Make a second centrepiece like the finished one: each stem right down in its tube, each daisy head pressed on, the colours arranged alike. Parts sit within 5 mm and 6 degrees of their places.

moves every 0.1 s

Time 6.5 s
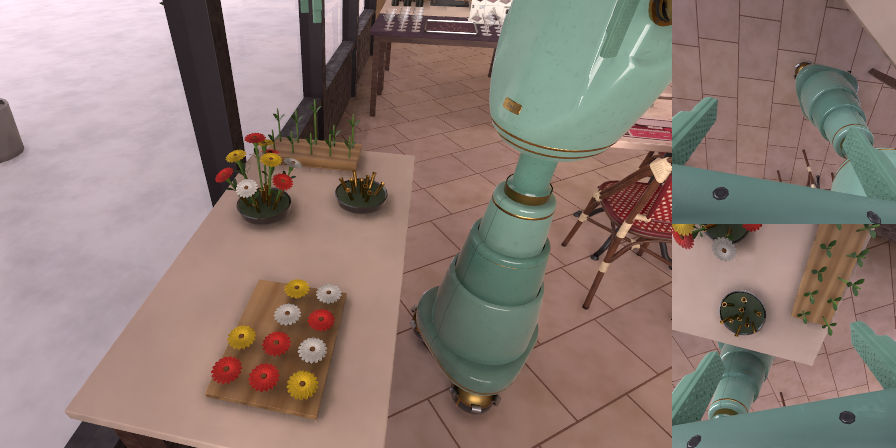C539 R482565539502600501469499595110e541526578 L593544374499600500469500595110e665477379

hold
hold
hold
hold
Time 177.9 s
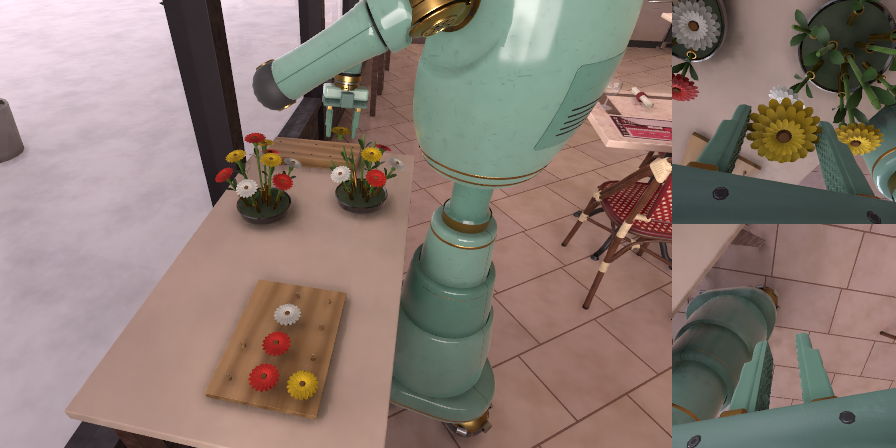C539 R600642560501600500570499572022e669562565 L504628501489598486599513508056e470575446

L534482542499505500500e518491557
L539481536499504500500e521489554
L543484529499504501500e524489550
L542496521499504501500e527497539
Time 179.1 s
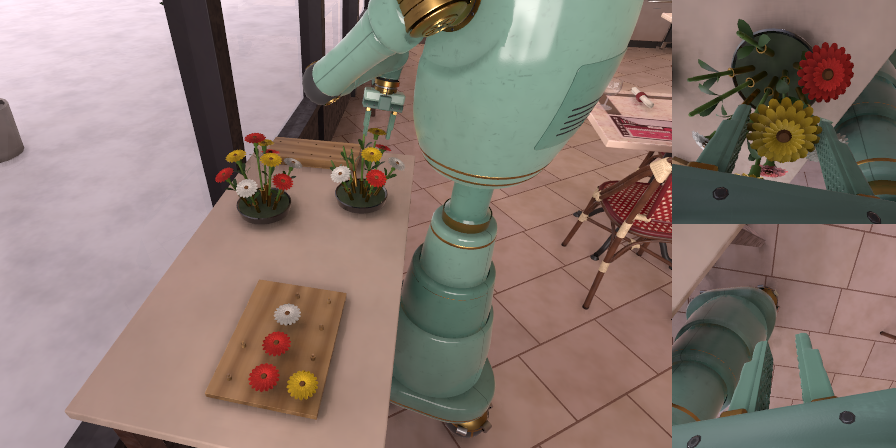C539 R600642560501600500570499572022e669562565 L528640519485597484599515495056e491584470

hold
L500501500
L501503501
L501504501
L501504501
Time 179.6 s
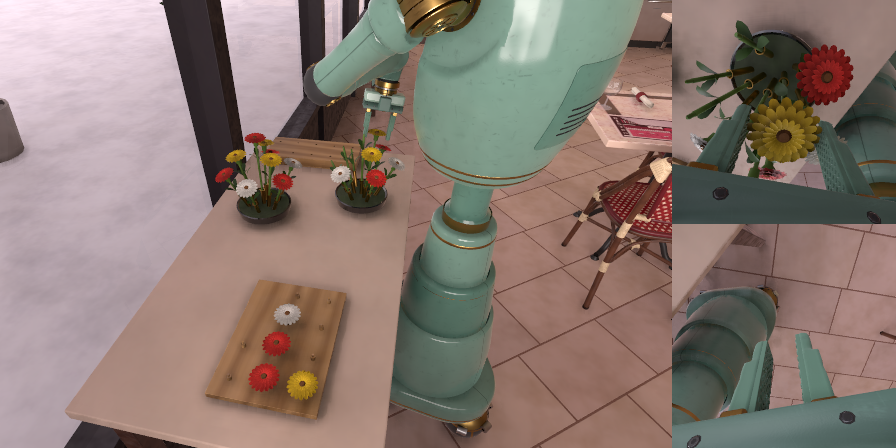C539 R600642560501600500570499572022e669562565 L529641519485597484599515495056e492584470

L500504500
L499505499
L499506499
L499507499
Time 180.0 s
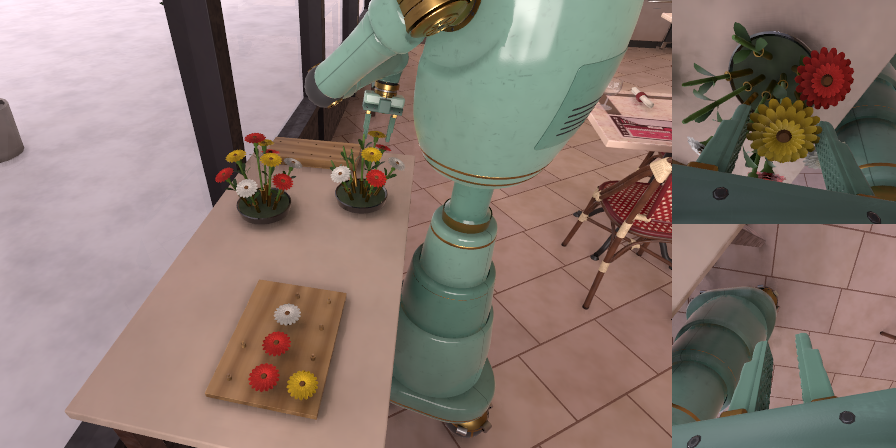C539 R600642560501600500570499572022e669562565 L529643519485597484599515495056e493585470

L499508498
L499508498
hold
L499504498
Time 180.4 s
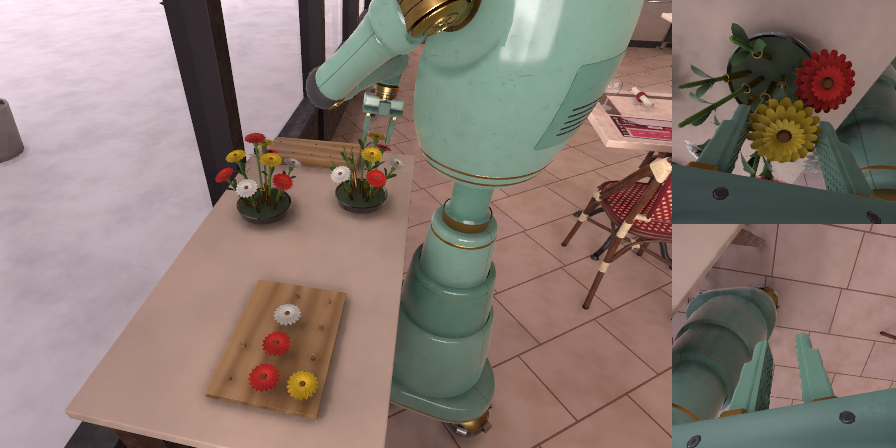C539 R600642560501600500570499572022e669562565 L529644519485597484599515495056e493586469

hold
hold
L499503498499500500515
L499502498499500500513
L500500500
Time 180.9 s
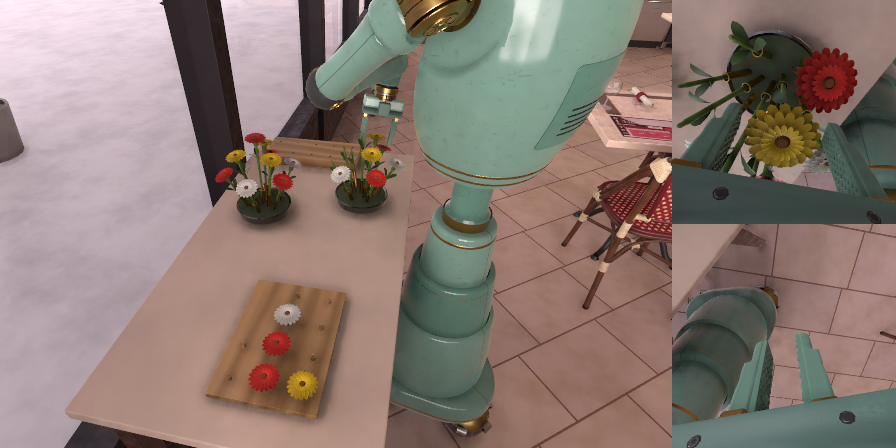C539 R600642560501600500570499572022e669562565 L528645519485597483599515495069e493586469

L500497500
L500497500
L500496500
L502487502
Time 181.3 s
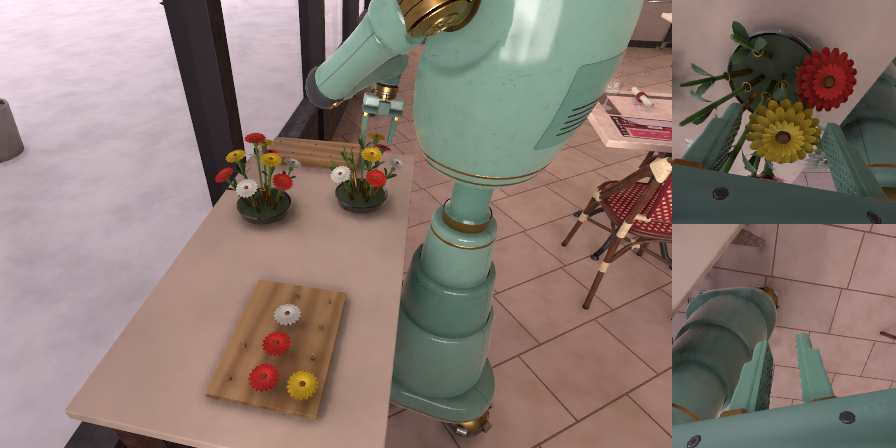C539 R600642560501600500570499572022e669562565 L528644519485597483599515495069e493586470

L504477504
L505473505
L505474505e497486511
L504484503e499492507
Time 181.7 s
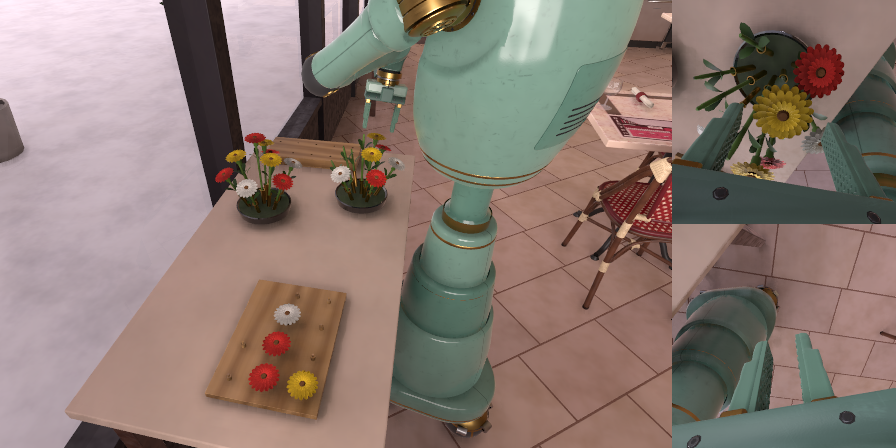C539 R600642560501600500570499572022e669562565 L530634521485597483599515495069e491580474

L502494501
hold
hold
hold
Le505510495
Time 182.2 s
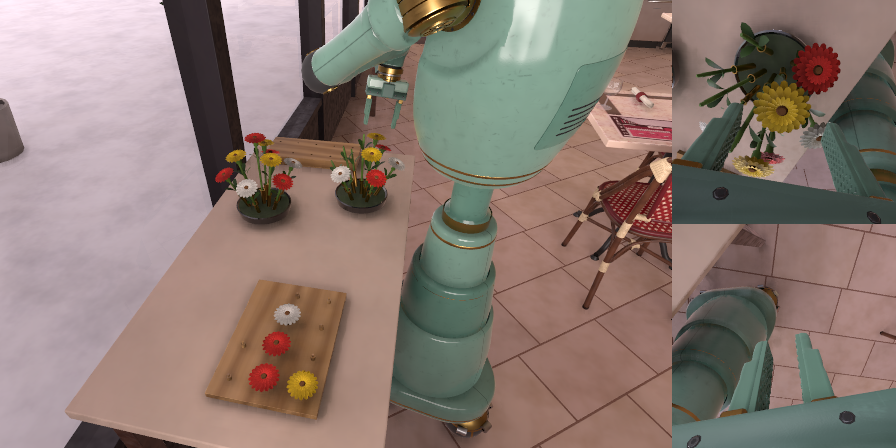C539 R600642560501600500570499572022e669562565 L530632521485597483599515495069e491579475

Le511519491
Le515522489
Le516520490
Le513516492
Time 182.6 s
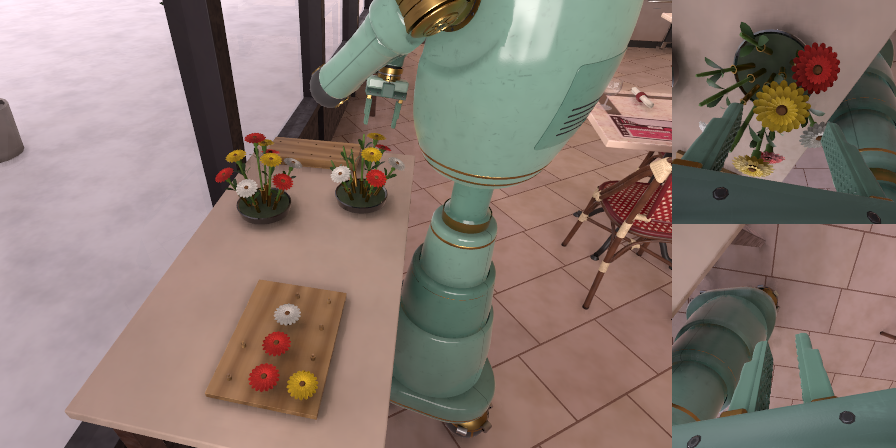C539 R600642560501600500570499572022e669562565 L530632521485597483599514495069e496587471

hold
hold
hold
L501488501501500500500
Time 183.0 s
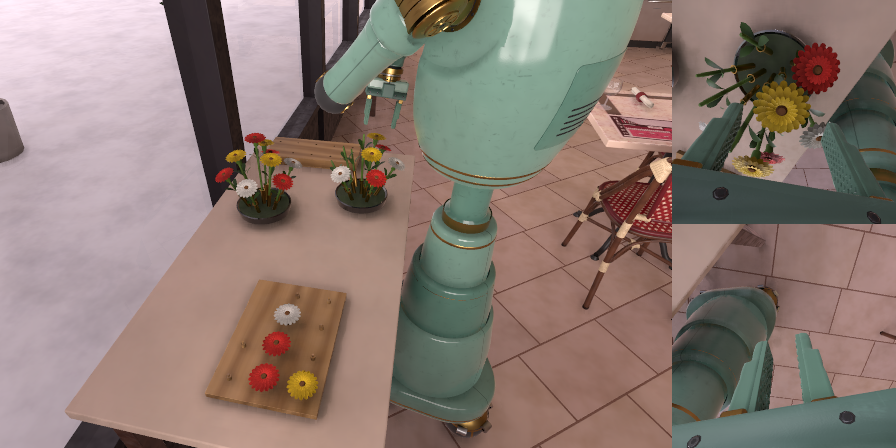C539 R600642560501600500570499572022e669562565 L531633521485597483599514495069e498589470

L502477501e482474514
L498470500501499500500e473462516
L490471497500498499500e470461510
L473482491500497499500e470477491
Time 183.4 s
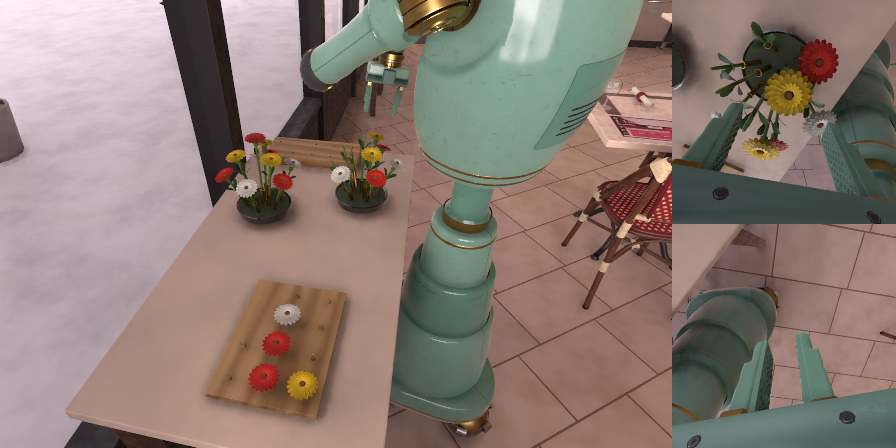C539 R600642560501600500570499572022e669562565 L529622521485598485599514496069e489576475

L460496484501497499500e471496471
L458508472502497498500e473509456
L463515462501497499500e477515448
L469517456501497499500e483515444
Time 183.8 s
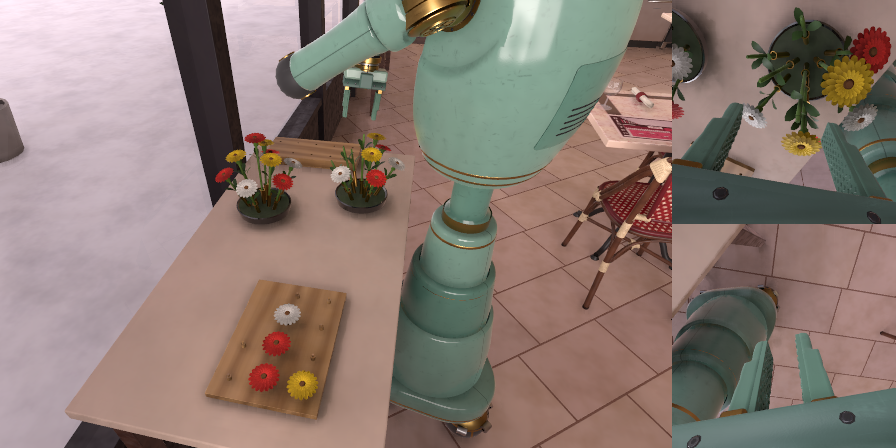C539 R600642560501600500570499572022e669562565 L513623511488598486599512501069e478578459

L472518454501496499500e487514440
L474517453502496499500e491510438
L476517452501497500500e494506438
L476518450501497500500e497502436
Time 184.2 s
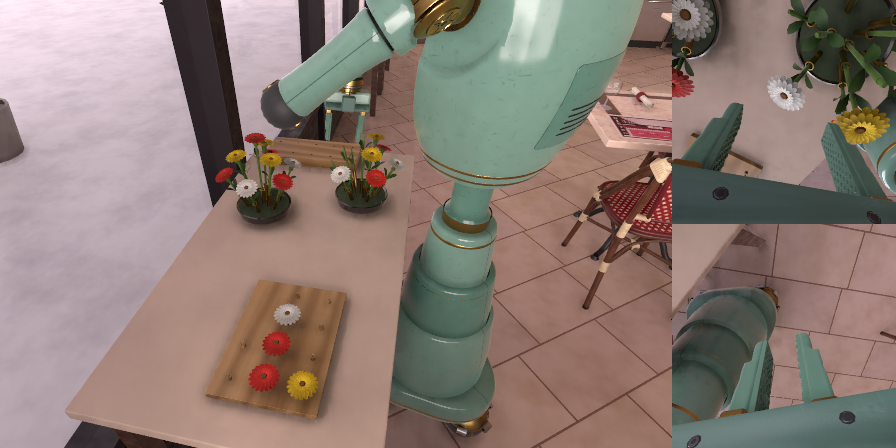C539 R600642560501600500570499572022e669562565 L502631492490599488599511506069e473582434

L477519449501497499500
L477517449502497499500
L477514450502497499500
L477514450501497499500
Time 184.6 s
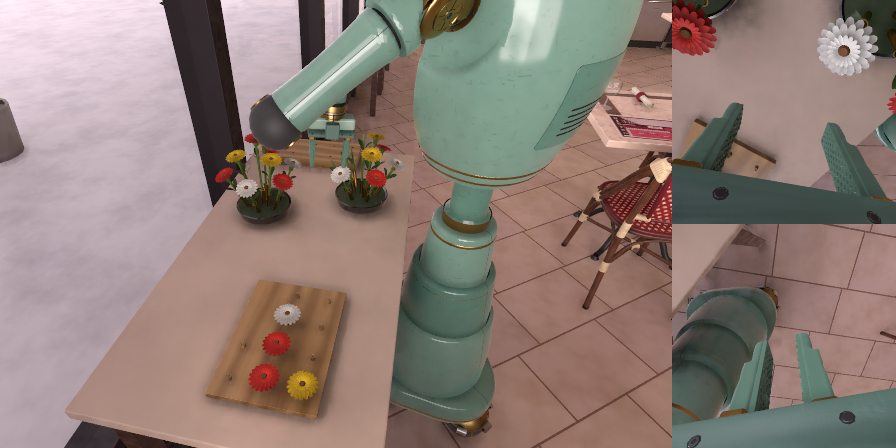C539 R600642560501600500570499572022e669562565 L492638470492599490599509511069e473577407

L478516450501497499500
L478517448502497499500
L479517447502497499500
L481517448502497499500
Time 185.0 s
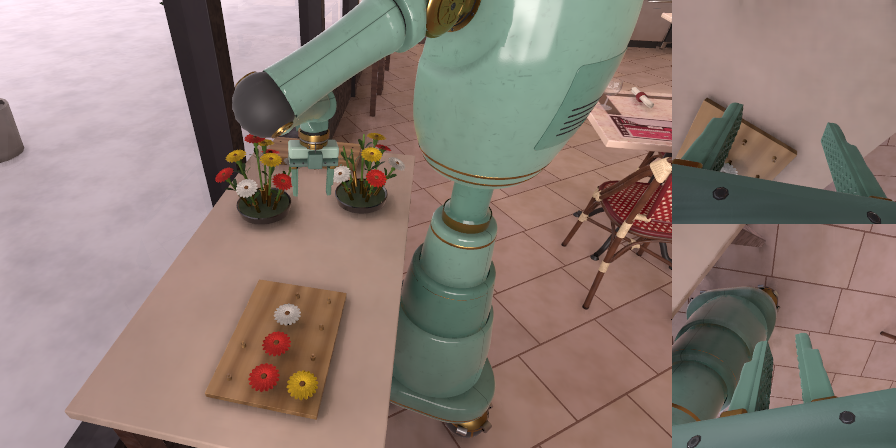C539 R600642560501600500570499572022e669562565 L483645449494599492599507515069e472560389

L483517449502497499500
L482518449502497499500
L482519448502496499500
L482519448502496499500
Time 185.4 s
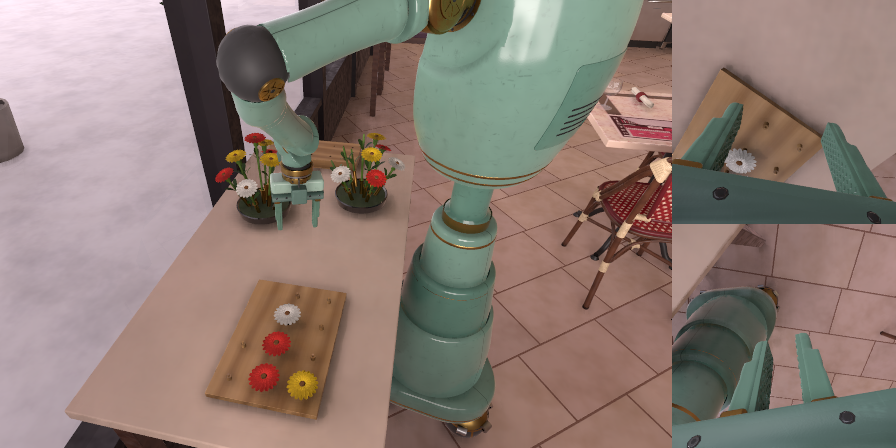C539 R600642560501600500570499572022e669562565 L475653428495600494598506519069e472544383

L482519447502497499500
L482518448502497499500
L483518449502497499500
L483517450502497499500
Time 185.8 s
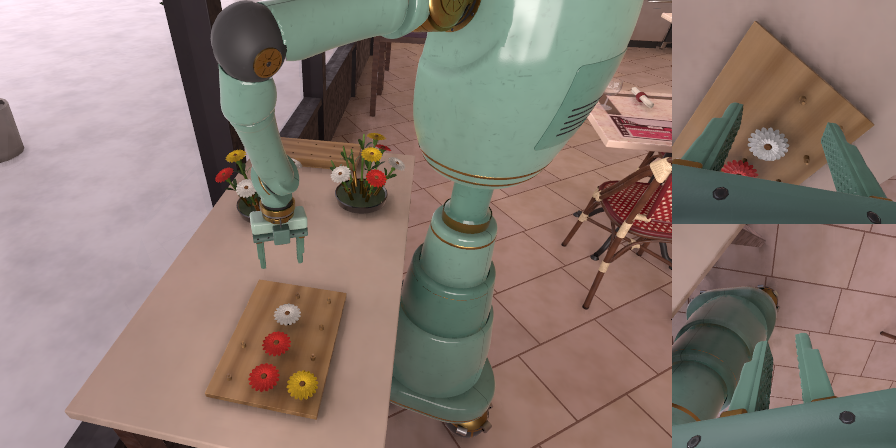C539 R600642560501600500570499572022e669562565 L468661406497600497597504524069e472539382

L485516452502497499500
L489513458501497499500
L494510465501497499500
L496508470
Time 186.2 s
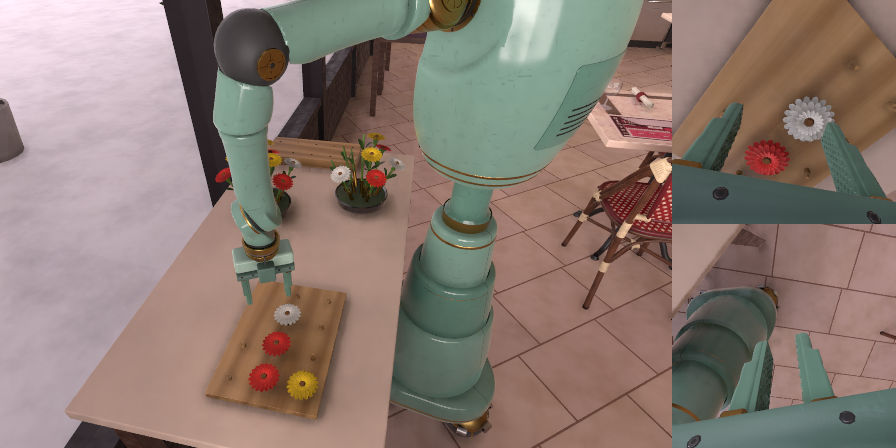C539 R600642560501600500570499572022e669562565 L463666388499600499596501528069e473541381

L498508473501499500500
L502507477
L505506481501499500500
L507505482
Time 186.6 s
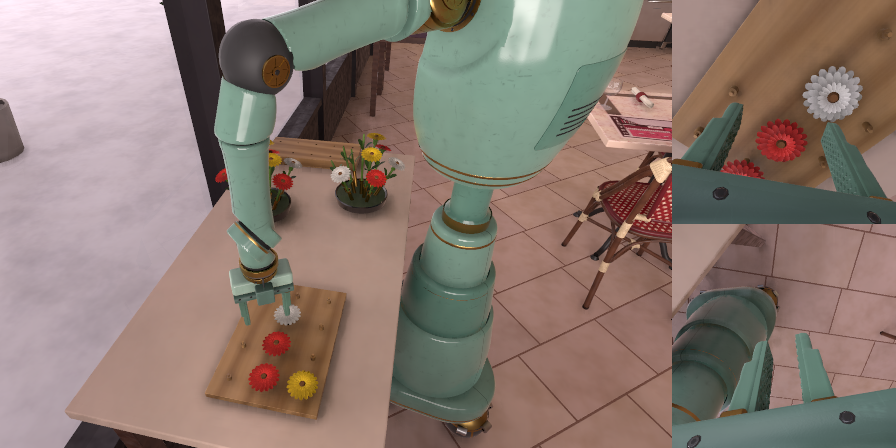C539 R600642560501600500570499572022e669562565 L464669378499600500596501530069e474544380

Re500500500 L507505483501499499500e507506493
Re498498499 L507506483e512508489
L506508482e518510485
L507514484e516515487
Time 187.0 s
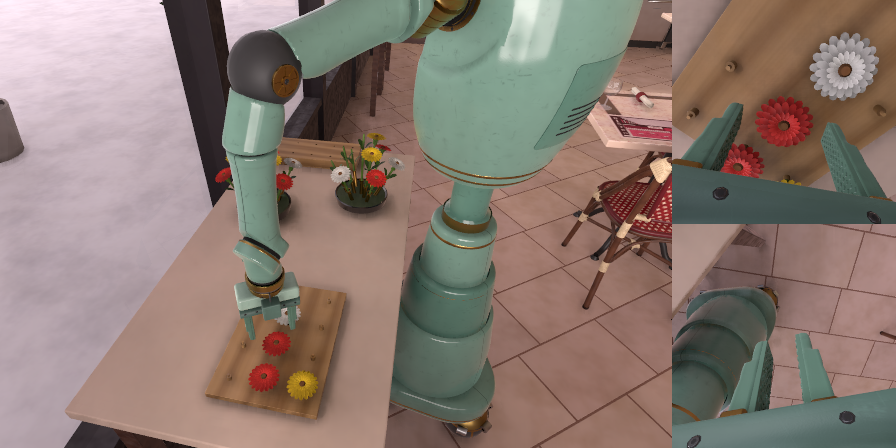C539 R600642560501600499570499572022e669562565 L467672372499600499595502531069e477547377

L503509491e511512491
hold
L500500500500500500500
hold
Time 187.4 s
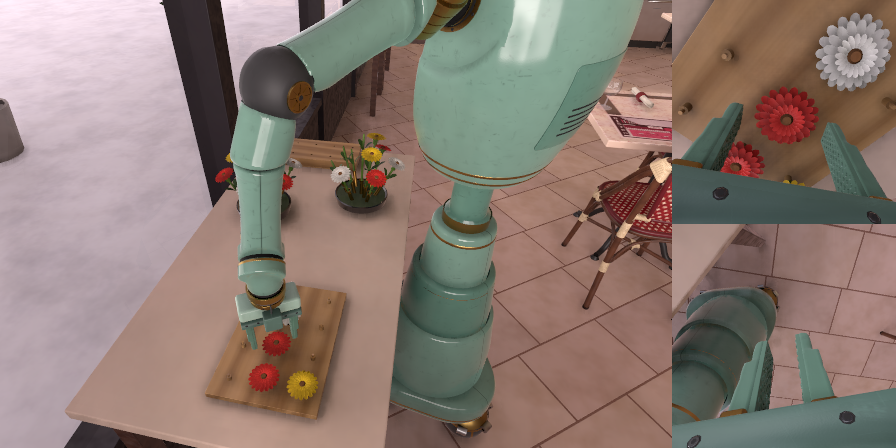C539 R600642560501600500570499572022e669562565 L467675369500600501595500531069e480550374

L500501500
L500507500
L500513500500500500497
L501516500500500500507
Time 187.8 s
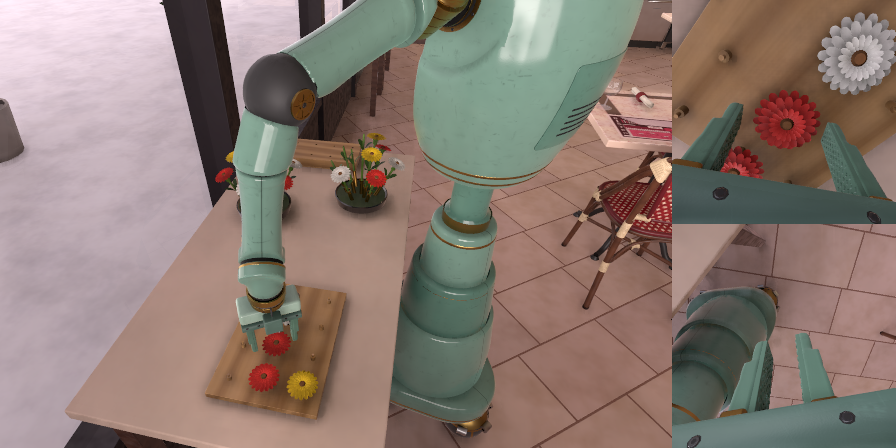C539 R600642560501600500570499572022e669562565 L467678369500600501595500531067e481553374

L502515500
L502509500
L500503500
hold
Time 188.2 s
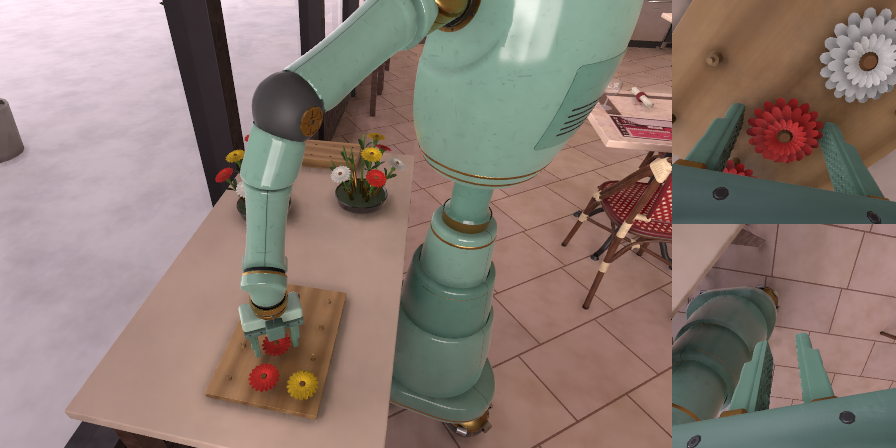C539 R600642560501600500570499572022e669562565 L468682369500600501595500531066e483557374

L500500500500500500483
hold
hold
hold
hold
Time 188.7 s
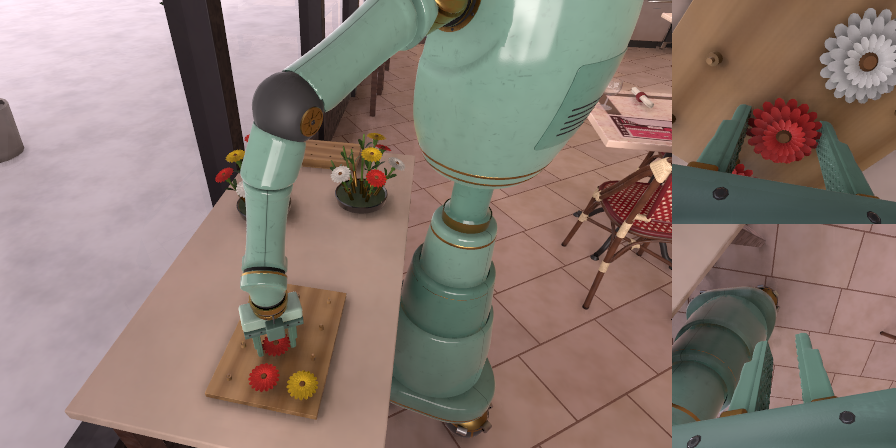C539 R600642560501600500570499572022e669562565 L468682369500600501595500531056e483557374

L500499500500500500490
hold
L500500500
hold
L500499500
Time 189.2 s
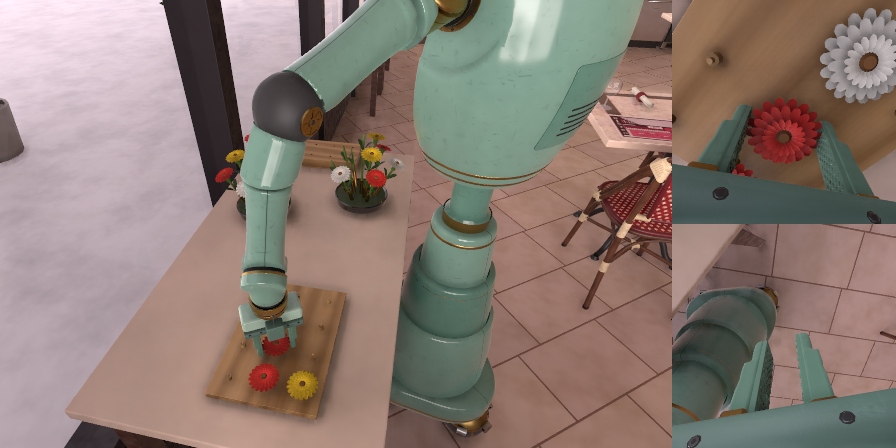C539 R600642560501600500570499572022e669562565 L468682369500600501595500531056e483557374

L500492499
L501484499500499499500
L503473500501498493500
L506467507503498486500
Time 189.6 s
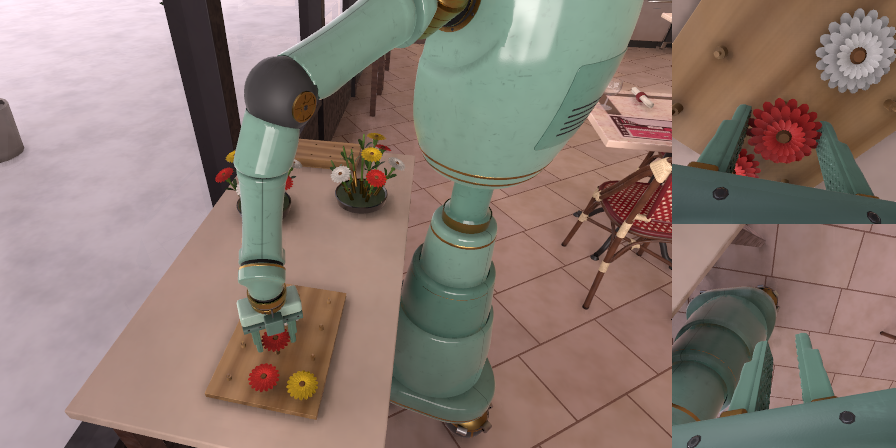C539 R600642560501600500570499572022e669562565 L468675369503600501595497532056e480551374

L509473525504497482500
L512483541503495482500
L511487550499494486500
L509488552497494491500
